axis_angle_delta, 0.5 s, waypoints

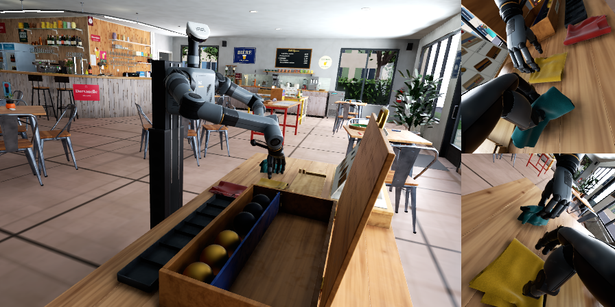R 576 -171 68, 0 0 -100, 5 100 0, 71, tips 16 3 124, 28 90 125, 6 91 125, -17 91 121. L 529 2 72, -1 0 -100, -56 83 0, 2, tips 18 -40 122, 25 -58 124, 6 -58 124, -13 -53 121. Base. Camera 848 -1445 495, -34 90 -26, 93 37 6

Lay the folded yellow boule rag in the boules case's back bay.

right position: -0.1 0.2 -1.2; rotation: -0.05 0.00 -1.00 0.8; gripper: 7.7; thumb: 0.0 -0.3 0.0; index: 0.0 0.3 0.0; middle: 0.0 0.3 0.0; ring: 0.0 0.2 0.0
left position: 0.0 0.0 0.0; rotation: -0.21 0.23 -0.95 0.7; gripper: 0.0; thumb: 0.1 -1.0 -0.4; index: -0.1 0.8 -0.3; middle: 0.0 0.4 -0.2; ring: 0.0 0.0 0.0
base: 0.0 0.0 0.0
